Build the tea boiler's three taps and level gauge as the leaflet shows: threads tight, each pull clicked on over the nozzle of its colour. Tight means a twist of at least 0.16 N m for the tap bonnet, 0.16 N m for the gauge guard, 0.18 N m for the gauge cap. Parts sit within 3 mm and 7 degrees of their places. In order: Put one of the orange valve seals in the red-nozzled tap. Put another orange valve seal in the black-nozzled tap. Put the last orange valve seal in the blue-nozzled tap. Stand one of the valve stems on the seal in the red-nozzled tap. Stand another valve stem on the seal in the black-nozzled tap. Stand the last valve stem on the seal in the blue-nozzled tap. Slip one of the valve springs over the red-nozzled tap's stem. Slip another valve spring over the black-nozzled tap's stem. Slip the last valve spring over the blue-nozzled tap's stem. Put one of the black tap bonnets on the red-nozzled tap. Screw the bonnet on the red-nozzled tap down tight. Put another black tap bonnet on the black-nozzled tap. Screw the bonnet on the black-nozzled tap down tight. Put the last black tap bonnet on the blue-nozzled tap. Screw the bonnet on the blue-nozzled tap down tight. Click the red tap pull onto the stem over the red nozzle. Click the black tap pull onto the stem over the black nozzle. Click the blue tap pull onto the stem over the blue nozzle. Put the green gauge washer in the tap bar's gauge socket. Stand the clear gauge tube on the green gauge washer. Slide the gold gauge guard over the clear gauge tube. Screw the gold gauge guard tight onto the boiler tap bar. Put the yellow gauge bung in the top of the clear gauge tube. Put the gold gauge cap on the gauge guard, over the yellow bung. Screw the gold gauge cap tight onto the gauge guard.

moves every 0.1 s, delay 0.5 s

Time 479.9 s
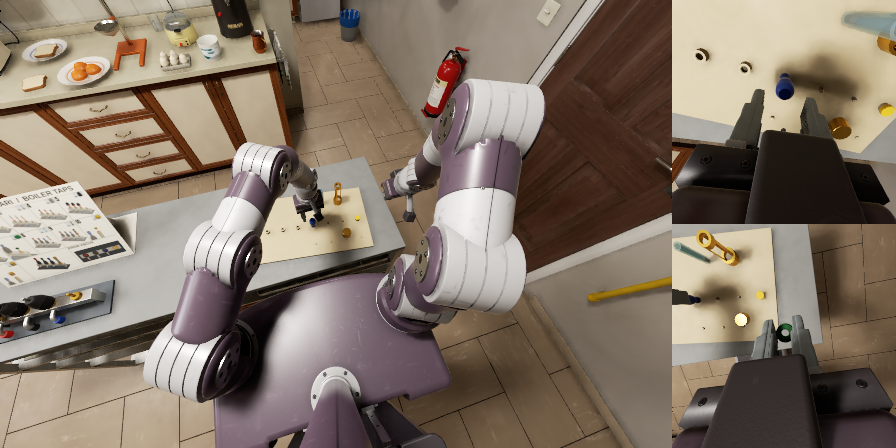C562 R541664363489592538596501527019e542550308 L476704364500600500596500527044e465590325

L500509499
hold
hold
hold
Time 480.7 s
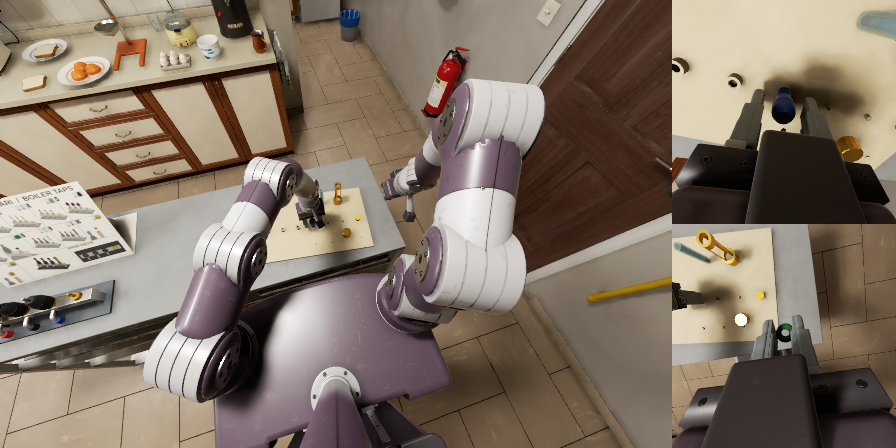C562 R541664363489592538596501527019e542550308 L476716364500600500596500527044e466601326

hold
L500499499500500500493
hold
L500499499501500500493
hold
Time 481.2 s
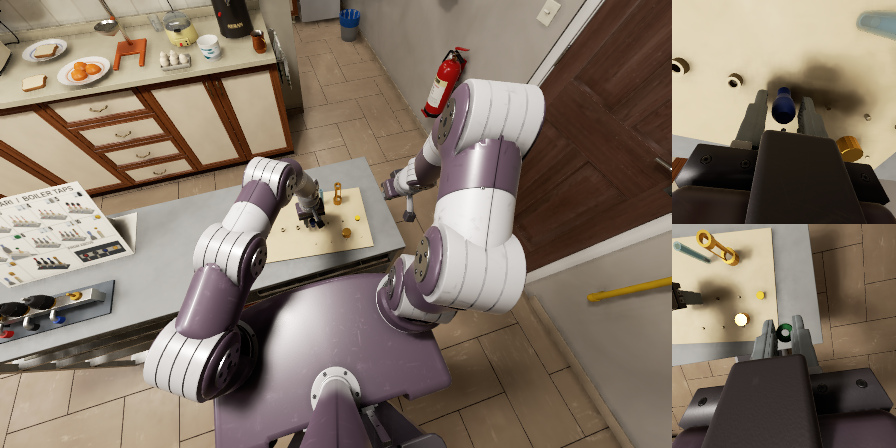C562 R541665363489592538596501527019e542550308 L476716364500600500596500527037e466601326

L499499499
hold
hold
L499489499
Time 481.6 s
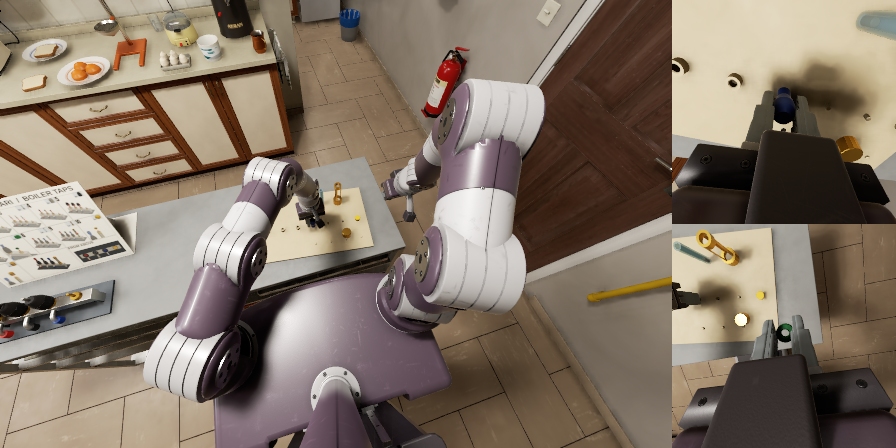C562 R541665363489592538596501527019e542550308 L477716364500600500596500527024e466601326

L499478498
L496469494499500500500
L493464490
L489464484
L485466478
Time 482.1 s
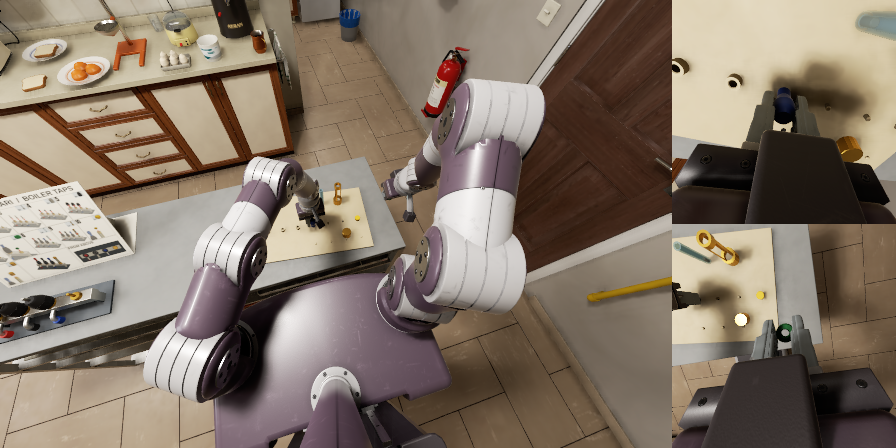C562 R541665363489592538596501527019e542550308 L476715364500600500596500527024e466600326

L483467475
L482468474
L483468475
L483468475
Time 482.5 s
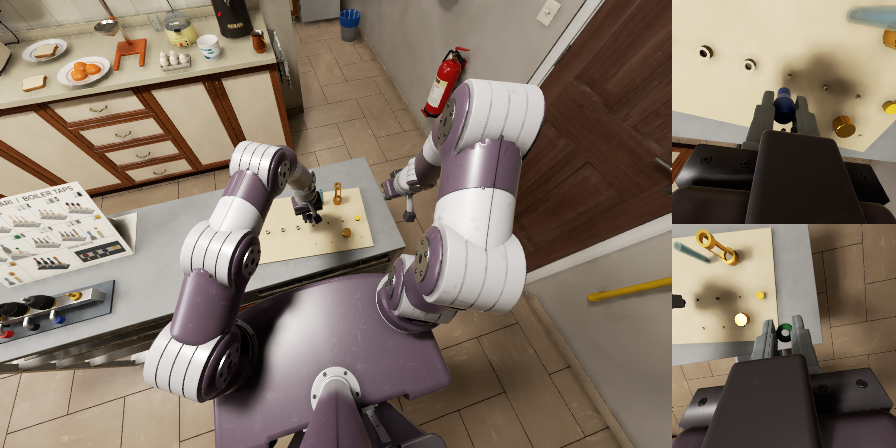C562 R541665363489592537596501527019e542550308 L474701362500600501596500527024e465588324

L483467475
L484468476
L487475481
L490483486
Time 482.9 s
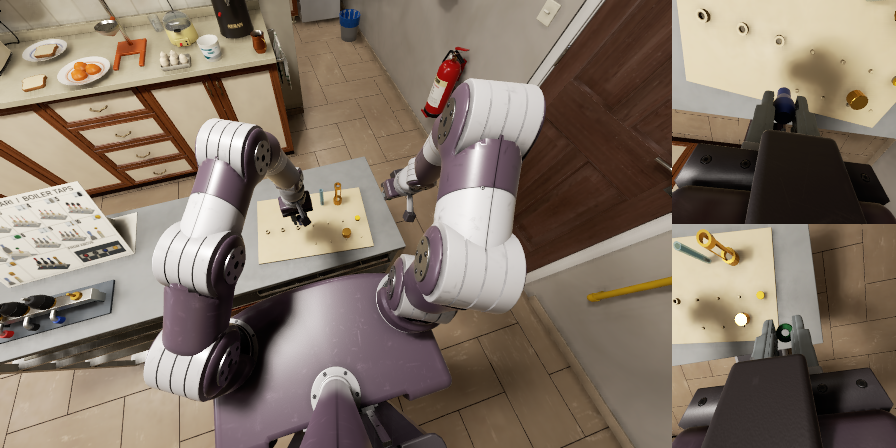C562 R541665363489592537596501527019e542550308 L467687352500600501596500527024e461571318

L495492492
hold
L500499499
hold
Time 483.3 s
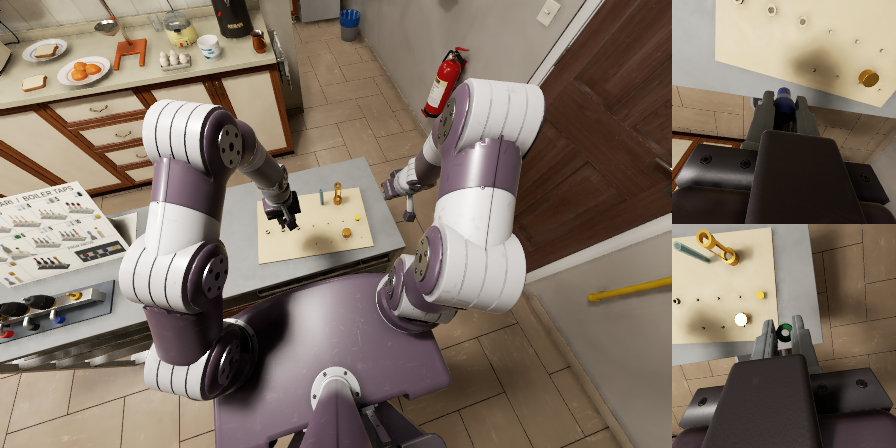C562 R541665363489592537596501527019e542550308 L461674342500600501596500527024e455557309

hold
B500503500
B500508500
B500514500
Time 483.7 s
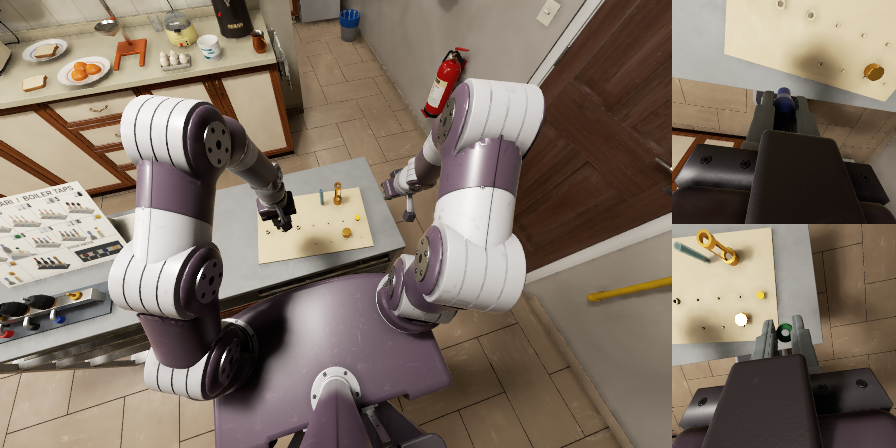C562 R541665363489592538596501527019e542550308 L459671340500600500596500527024e454553306

L497500498500500499500 B500520500
B500526500
B500532500
B500537500
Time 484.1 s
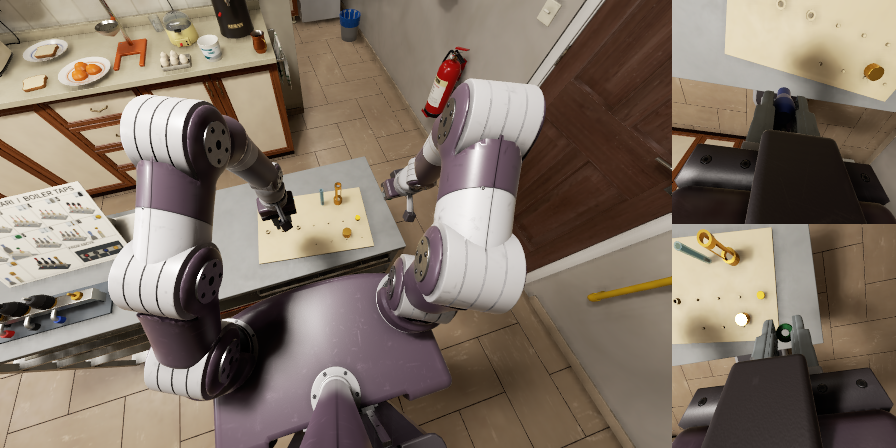C562 R541665363489592538596501527019e542550308 L459671340500600500596501527024e453553306

B500542500
B500546500
B499551500
B499555500
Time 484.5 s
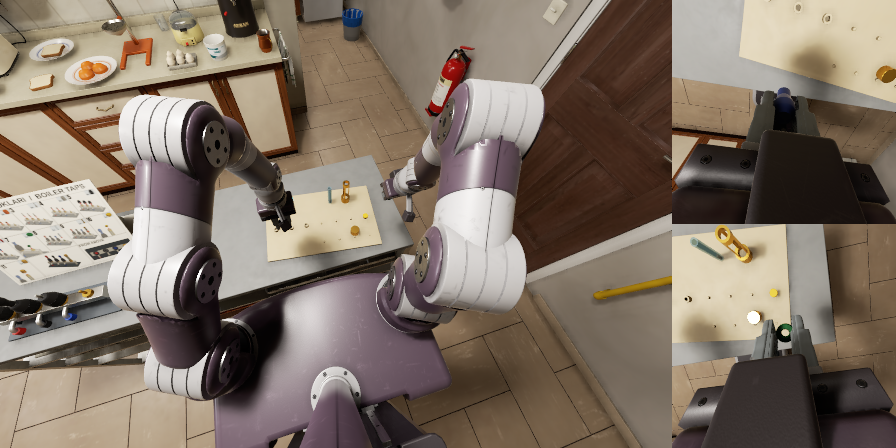C562 R540665363489592538596501527019e543550308 L459671339500600499596500527024e454553306

L498499498 B500559500
B500563500
B500566500
B500568500
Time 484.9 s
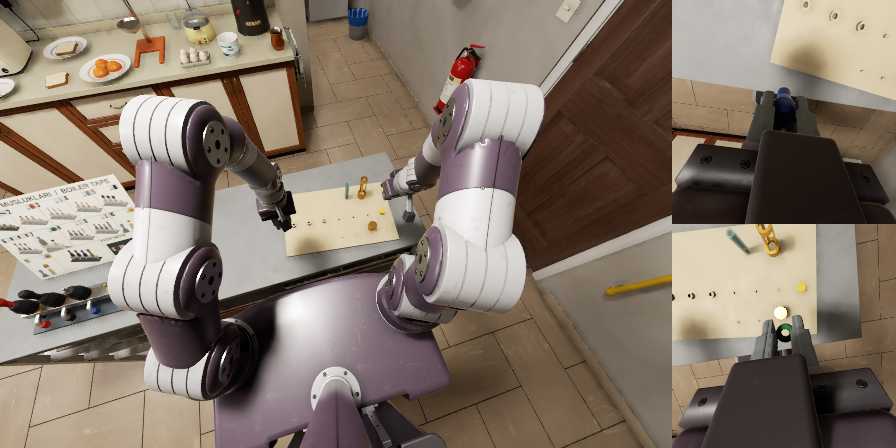C562 R541665363489592538596501527019e544550309 L459671339500600499596500527024e456553306

B500569500
B499571500
B499573500
B500574501
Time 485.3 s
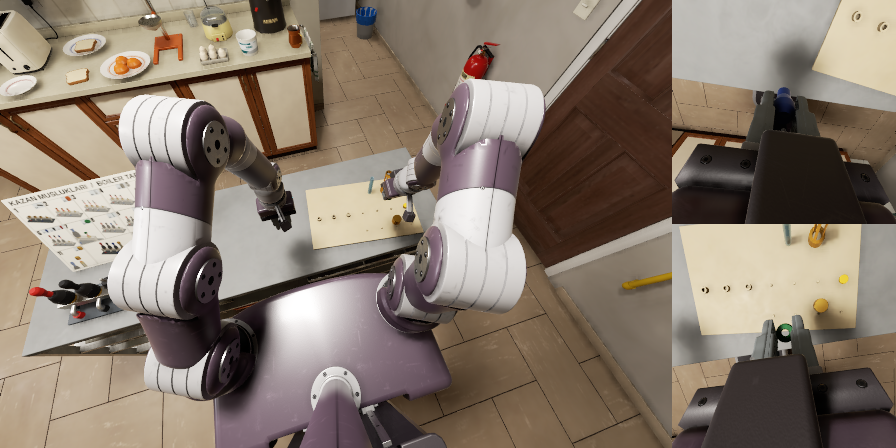C562 R541665363489592538596501527019e545550309 L459671340500600499596500527024e457553307

B500573501
B500572500
B500572500
B499570500
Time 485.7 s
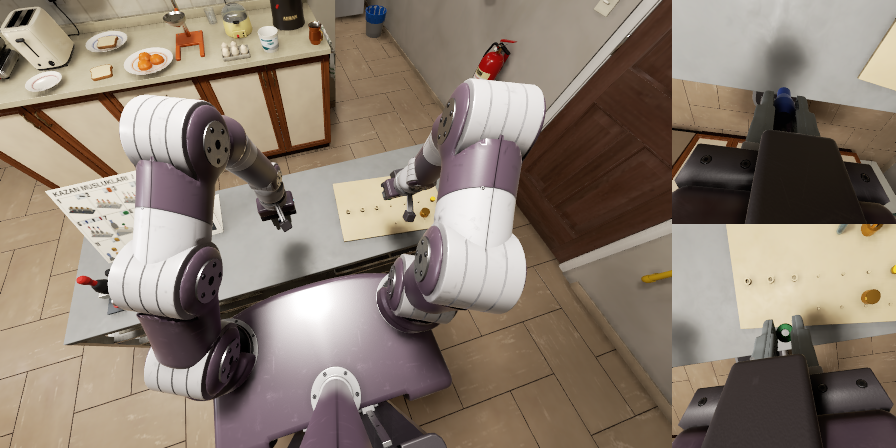C562 R541665363489592538596501527019e546550309 L459671339500600499596500527024e457553307

B499568500
B500566500
B500564500
B500560500
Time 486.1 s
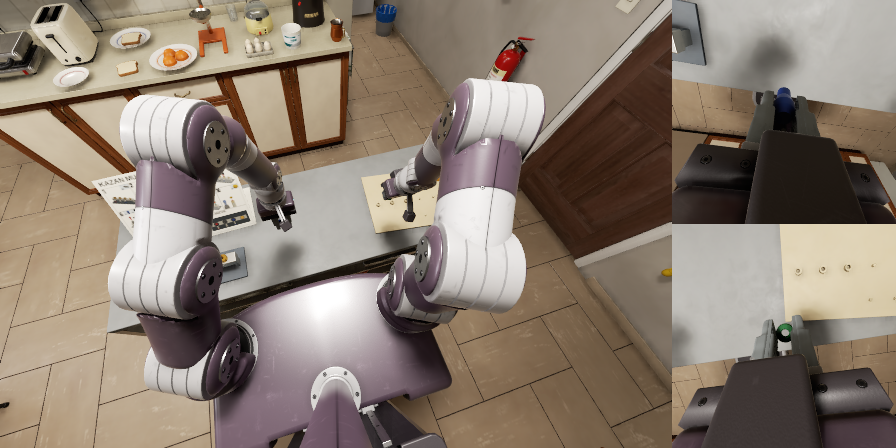C562 R541665363489592538596501527019e546550309 L459671340500600499596500527024e458553307

B500556500
B500552500
B500548500
B500543500
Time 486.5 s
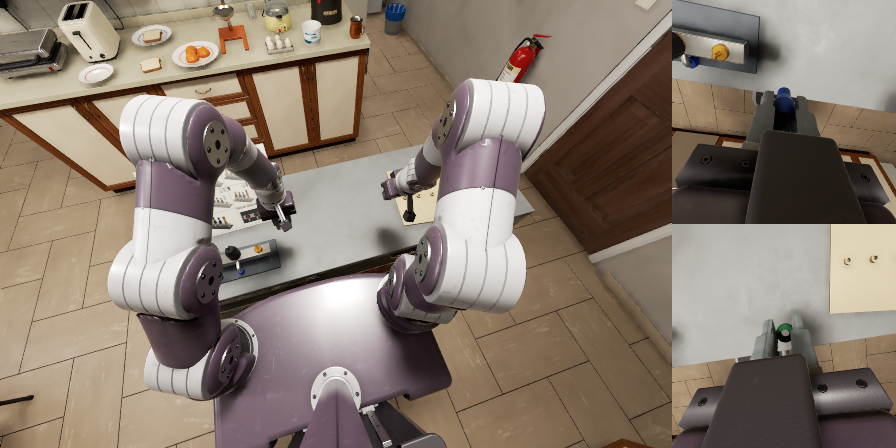C562 R541664363489592538596501527019e545550310 L459671340500600500596500527024e457553307

B499539500
B499533500
B500527500
B500522500
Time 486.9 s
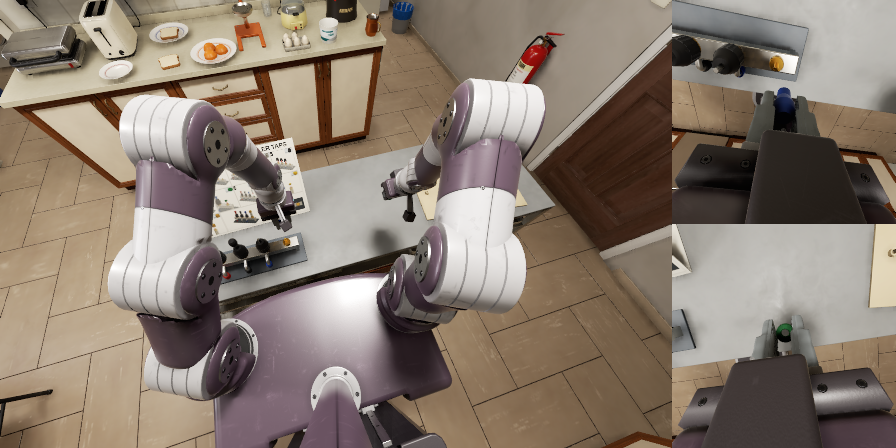C562 R541664363489592538596500527019e545550309 L459671340500600500596500527024e457553306

B500517500
B500510500
hold
hold
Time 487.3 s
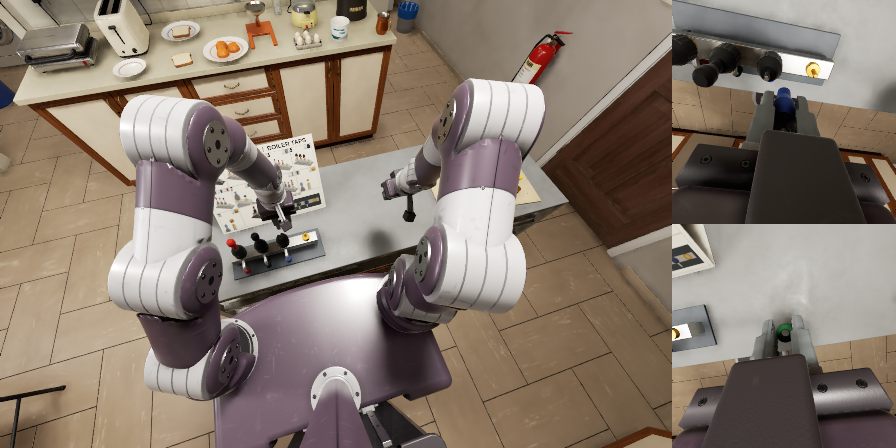C562 R542664363489592538596500527019e544550309 L459671340501600500596500527024e456553306

hold
hold
hold
hold
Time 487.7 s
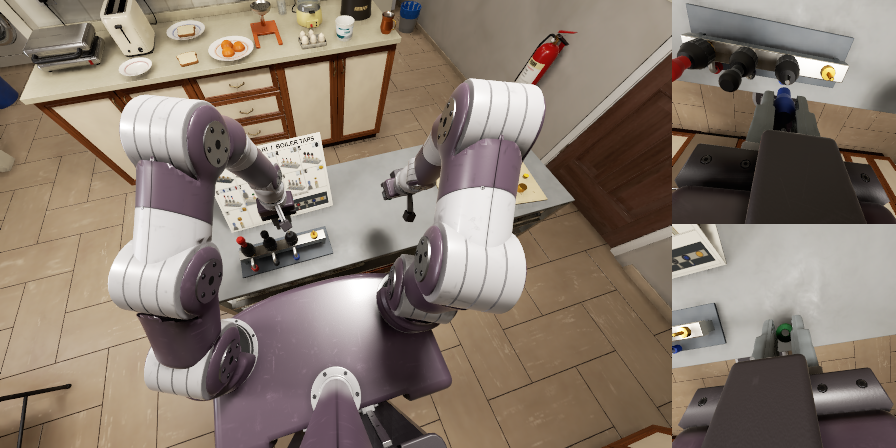C562 R542664363489592538596500527019e543550309 L459671340501600500596500527024e455553306

L499502499
L500506499
L501509499
L501511499501500500500
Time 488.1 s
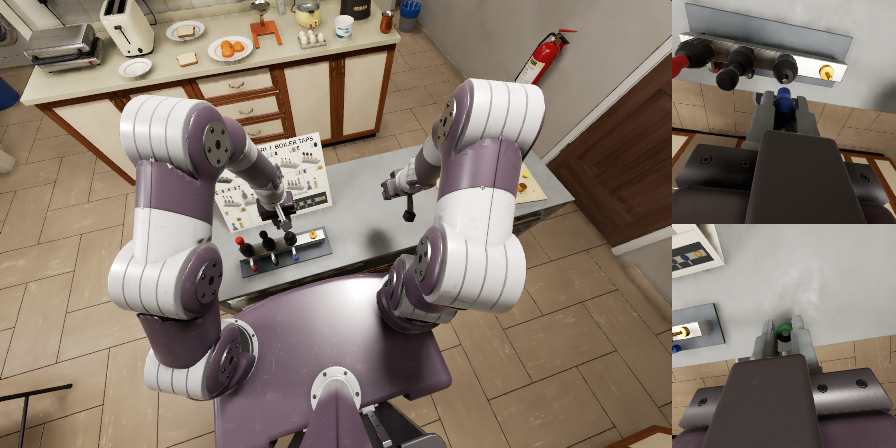C562 R541665363489592538596501527019e541550308 L459671340500600499596500527024e453553306

L500509499
L500506500
hold
hold
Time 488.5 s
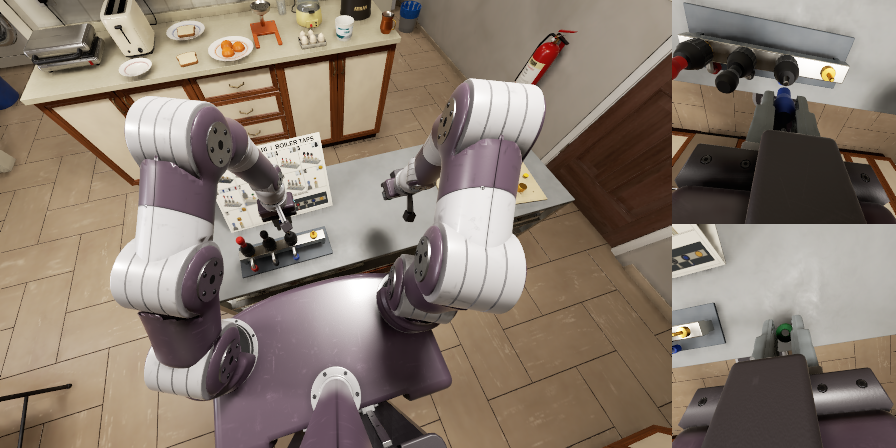C562 R541664363489592538596501527019e542550308 L459673340500600499596500527024e454554307

R500499499500500500497 L500499498
hold
hold
hold
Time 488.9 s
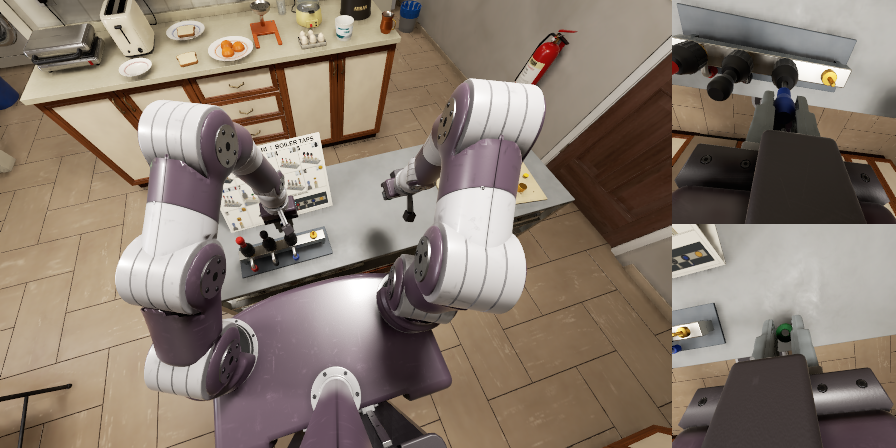C562 R541664363489592538596501527019e542550308 L459677340500600500596500527024e454557309

hold
R499499498 L500500500
L500501500
L499501499
L499502499
L499503498
L500504498
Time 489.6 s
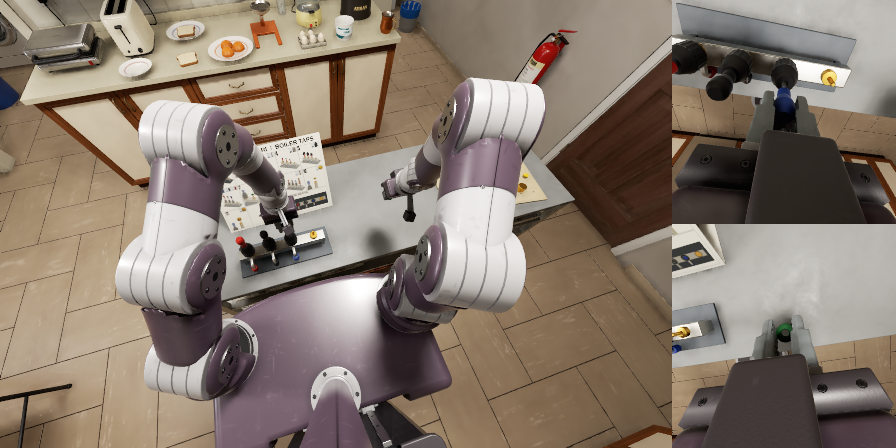C562 R541665363489592537596501527019e542550308 L460677340500600500596500527024e454557309

L500504499
L500503499
L499503499
L499503499
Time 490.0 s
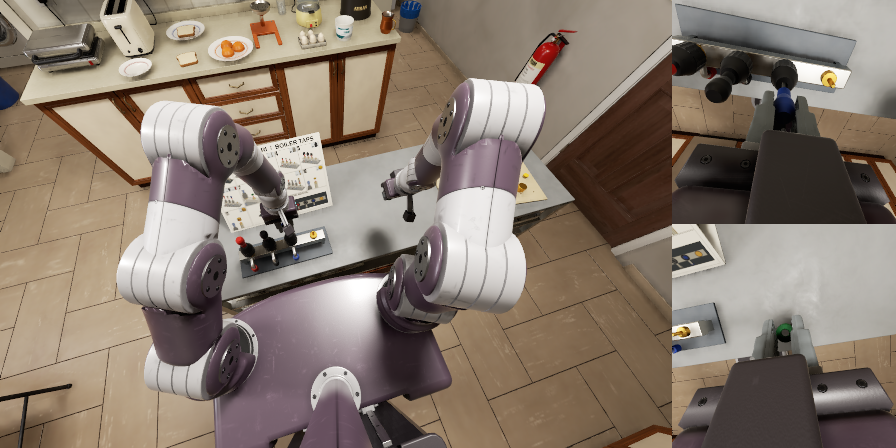C562 R541665363489592537596501527019e542550308 L459678340500600500596500527024e455558310

L499503499
L500504499
L500504499
L500503499
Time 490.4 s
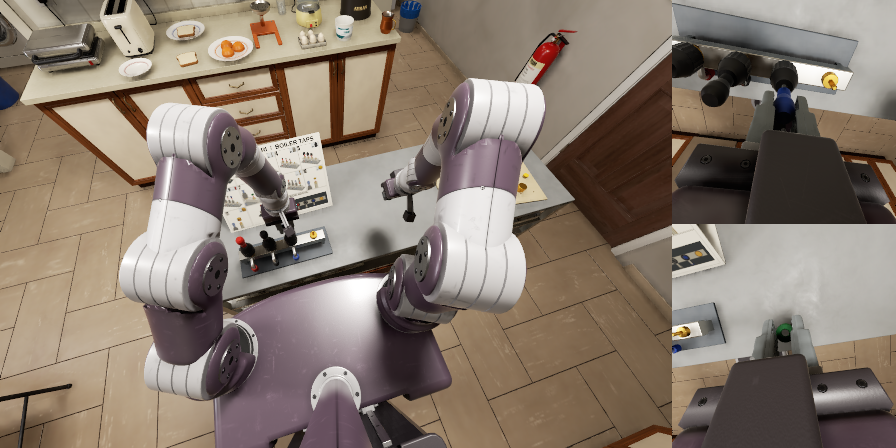C562 R541665363489592537596501527019e542550308 L460679340500600500596500527024e455559311

L499503499
L499503498
L499499499
hold
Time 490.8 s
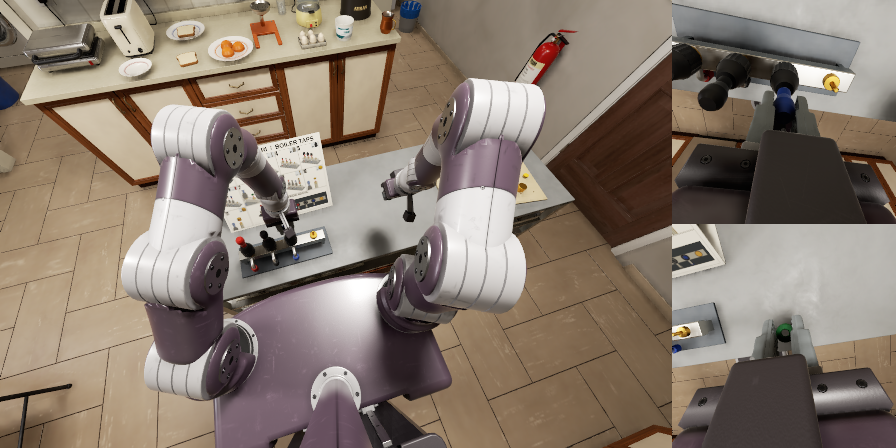C562 R541665363489592537596501527019e542550308 L460681340500600500596500527024e455560312

hold
hold
hold
hold
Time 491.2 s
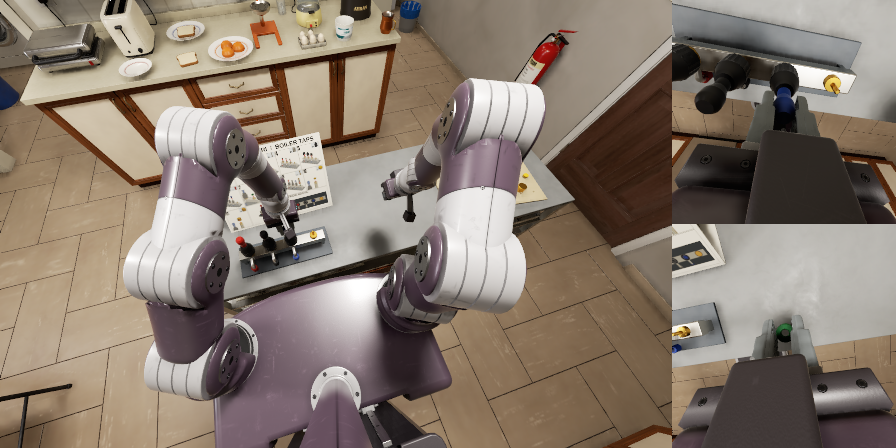C562 R541665363489592538596501527019e542550309 L459682340500600500596500527024e455561313

hold
L500499499
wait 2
L500498499
hold
L499498499
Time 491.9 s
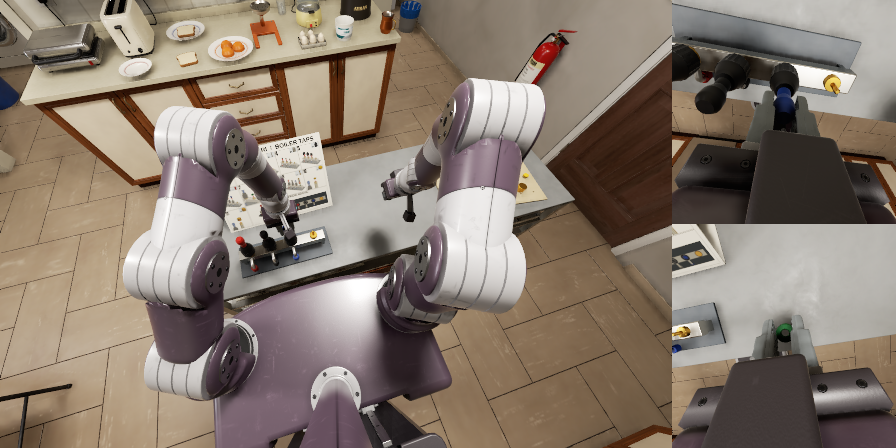C562 R541665363489592537596501527019e542550308 L459682340500600500596500527024e455561312

hold
L500499499
hold
hold
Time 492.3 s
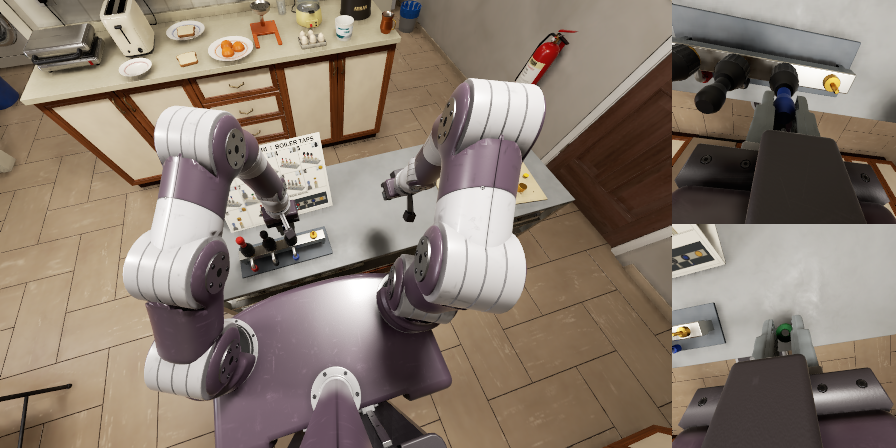C562 R541665363489592537596501527019e542550308 L460682340500600500596500527024e455561312

hold
hold
hold
L499499499
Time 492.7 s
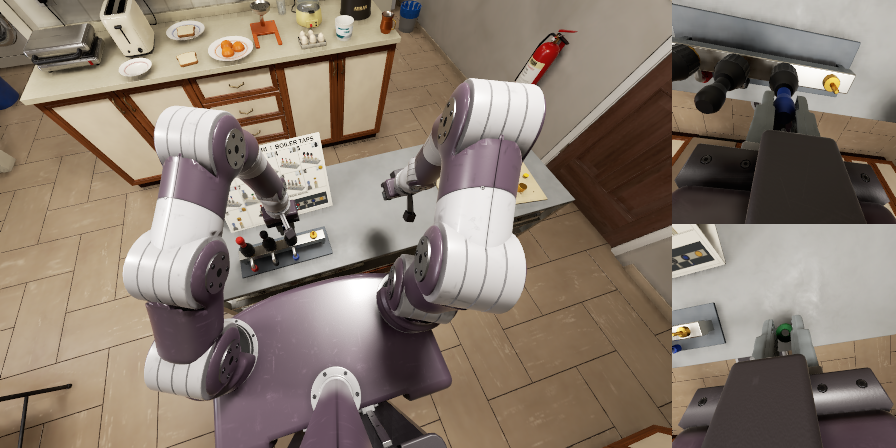C562 R541665363489592537596501527019e542550308 L460682340500600500596500527024e455561312

L499500499500500500516
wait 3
L499497498
L499490498
L499481499
L496473498
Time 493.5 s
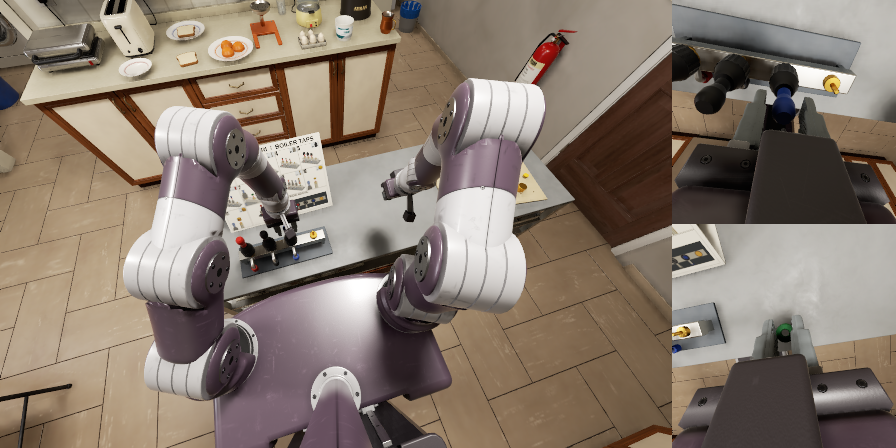C562 R541665363489592537596501527019e542550308 L460682340500600500596500527040e455561312

R498499498 L490471496
R491500496500496500500 L479479492
R482502494500492500500 L469489489
R473505492500489500500 L463494488
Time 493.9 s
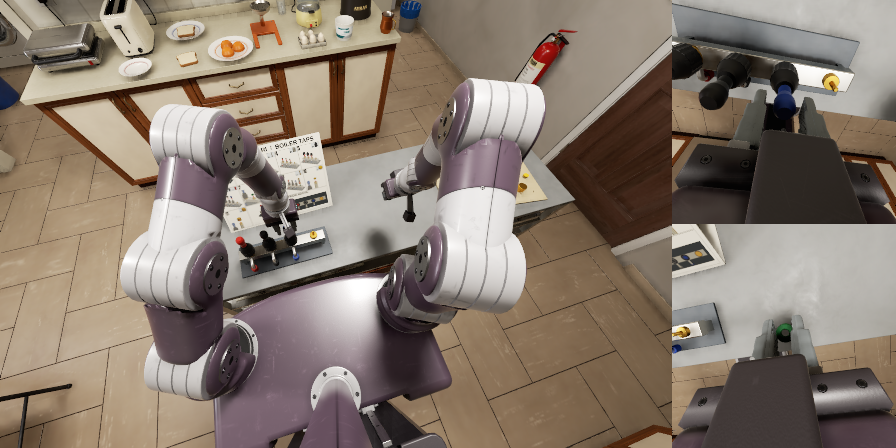C562 R541665363489592537596501527019e542550308 L459679340500600500596500527040e455560311

R467506490501487500500 L461496487500500501503
R465506489501485500500 L460497486
R465506488500485500500 L460497486500500501495
R466506488500485500500 L461496486
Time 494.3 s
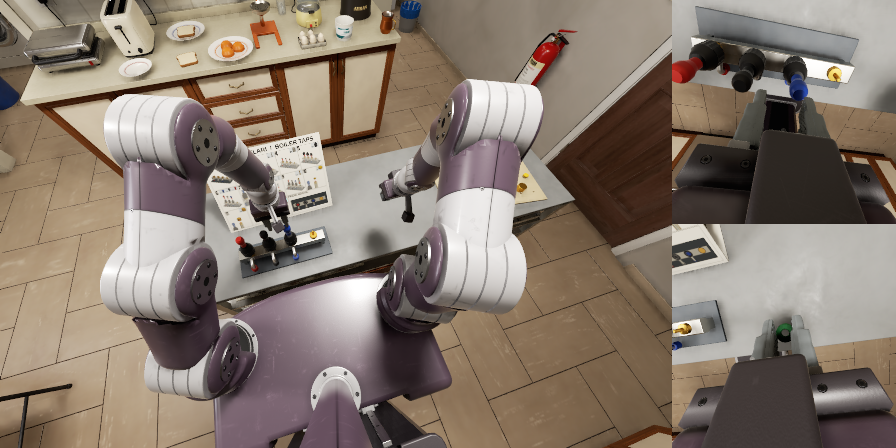C562 R538665362487592537595501531019e541550308 L453669338500600500596500527040e451552305

R466506489500485501500 L461496487
R465506489500485501500 L461497487
R464507488500484501500 L461497487
R465506488500484501500 L460497487
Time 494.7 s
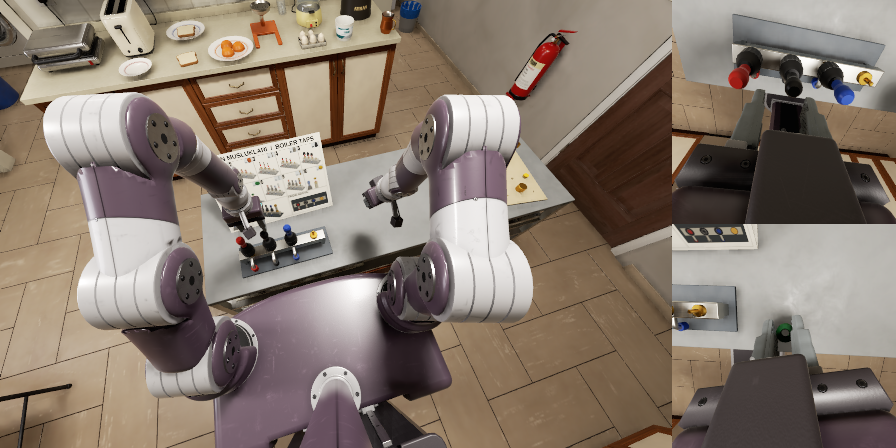C562 R525668358481592534587500550019e537553307 L437668333500600501596499527043e441549301

R465506487500485501500 L460497486500500501503
R466506488501485500500 L460497486
R467508489501485500500 L462497487500500501496
R470513491500489501500 L470497490
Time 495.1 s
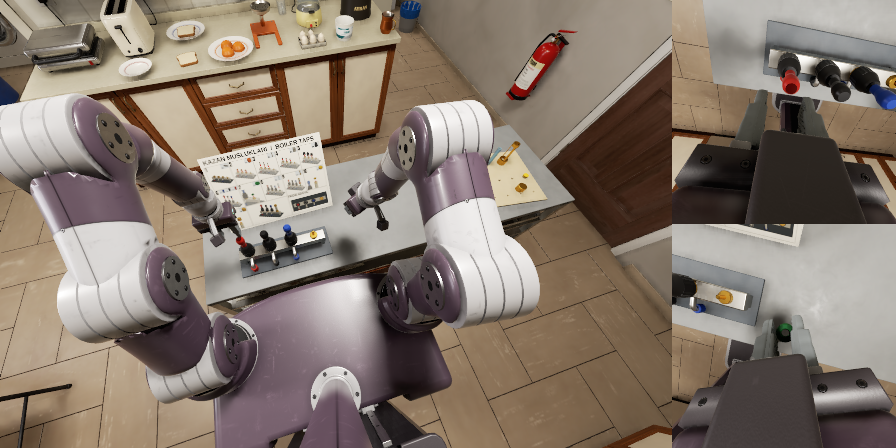C562 R509671354474592529573500568019e531555307 L420666328501600501596499527038e431547297

R473519494500495501500 L479498493
R475523496500498501500 L490499496499500501500
R478524496
R484520497
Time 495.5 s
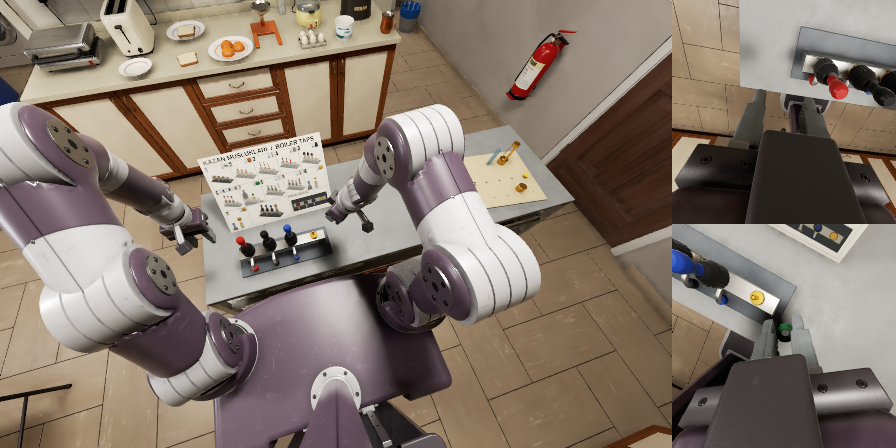C562 R494674349468592523556499583019e525558308 L403665323501600501596499527041e421547293

R490514498 L501499499
R495506499
hold
hold
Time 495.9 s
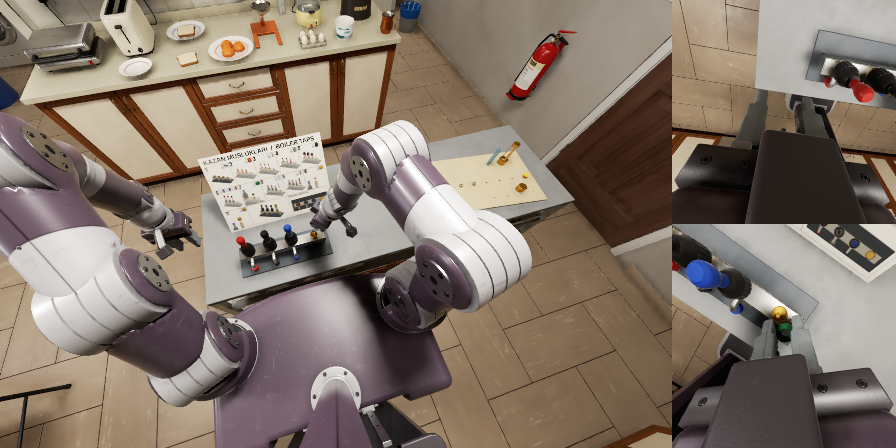C562 R482684347466592519549500587019e518566310 L395665320500600500596500527037e416548291

hold
hold
hold
R502500499 L502499499
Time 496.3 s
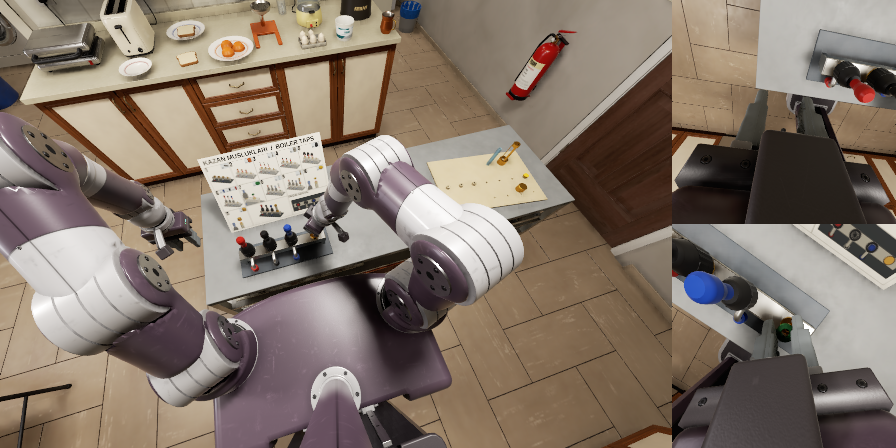C562 R478689346466592520549500587019e514573310 L395665320500600500596500527037e416548291

hold
hold
R501499500
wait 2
R501500500
R502501501
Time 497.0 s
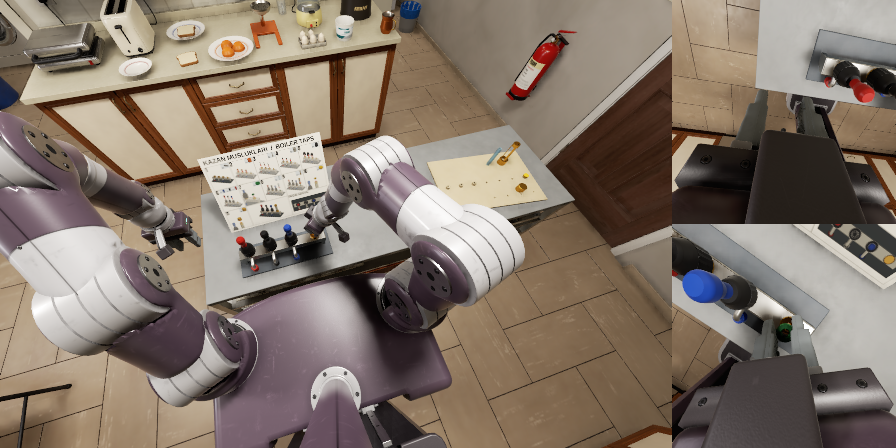C562 R478689346465592520549500587019e514573310 L395665320500600500596500527037e417548291

R502502500
R501503499
R501504499
R501504500
R501504500
R501505499
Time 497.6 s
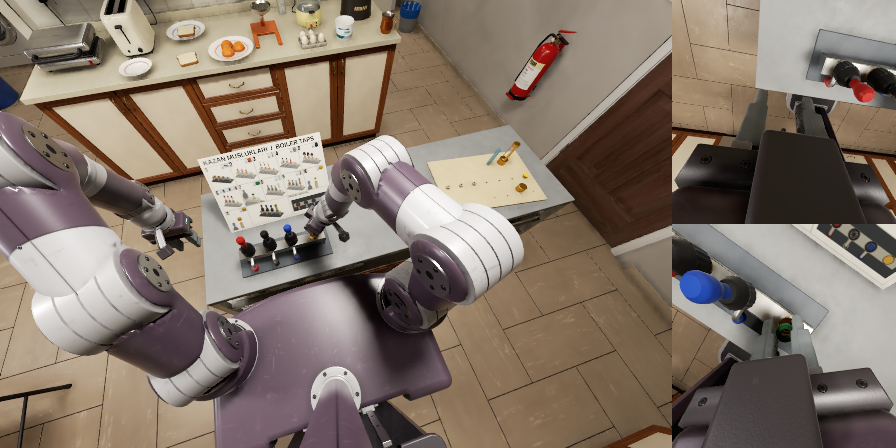C562 R478689347465592520549500587019e514574311 L395665320500600500596500527037e417548291

R501505499
R501504499
R501505499
R501505500
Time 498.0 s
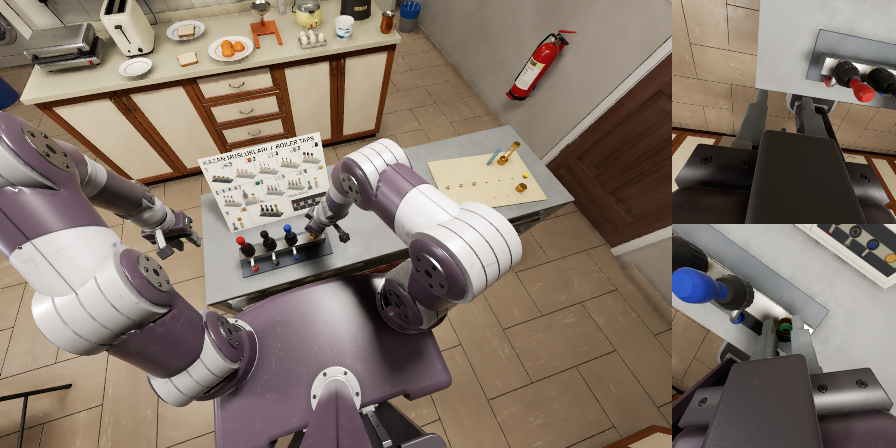C562 R478691347465592520549500587019e514575311 L395665320500600500596500527037e417548291

R501504499e498503504
R501499499e500500500
hold
hold
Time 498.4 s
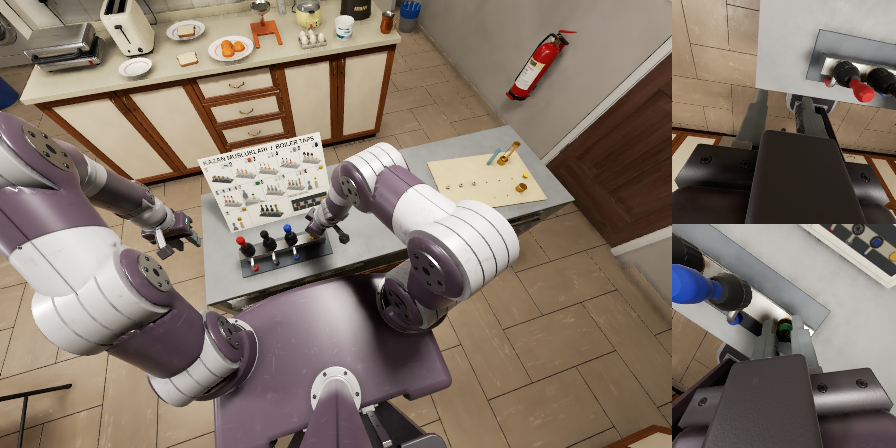C562 R478694347466592519549500587019e514578311 L395665320500600500596500527037e417548291

hold
hold
hold
hold
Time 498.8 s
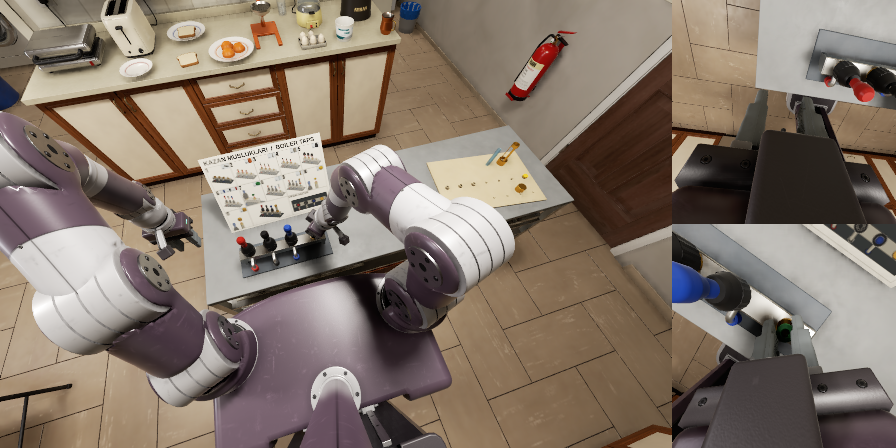C562 R478696347465592519549500587019e514579312 L395665320500600500596500527037e416548292

hold
R501500499
R501501498
R500502498
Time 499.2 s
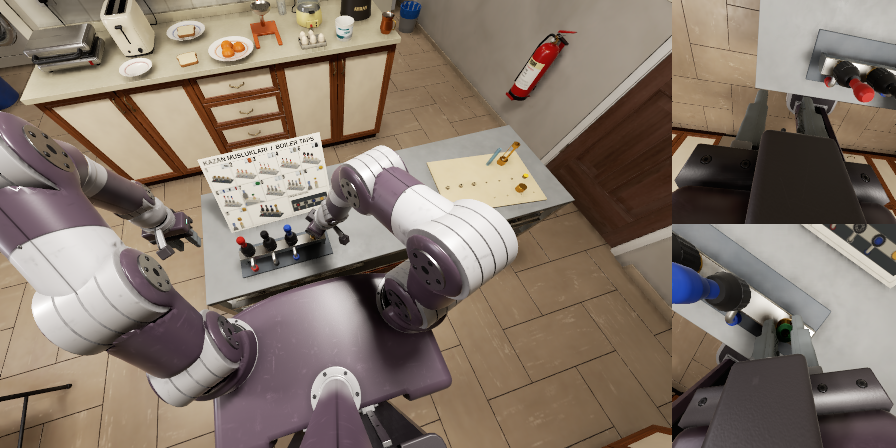C562 R478695347465592520549500587019e514579311 L395665320500600500596500527037e416548291

R500502499e497501504 Le500500499
R501502500e497500505
R501503499e498502503
R500502499e498502502
R501502499e498502502
R501502500
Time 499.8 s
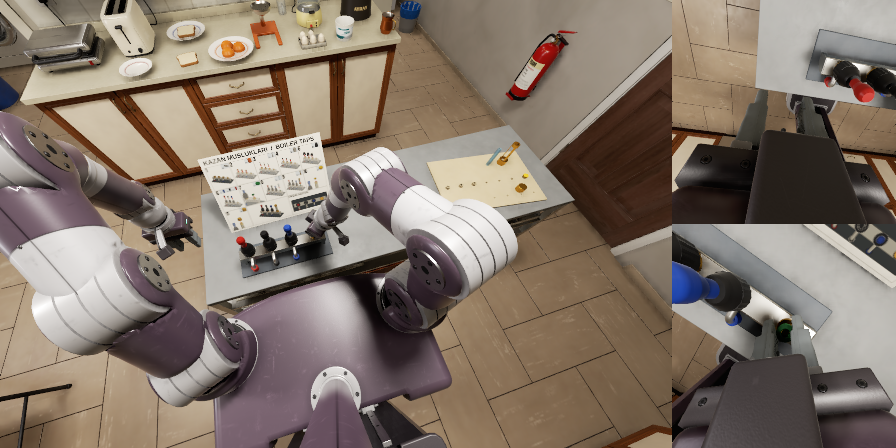C562 R478696347465592520549500587019e514580311 L395665320500600500596500527037e416548291

R501503500
R501503499
R500503499
R501502499e497501503
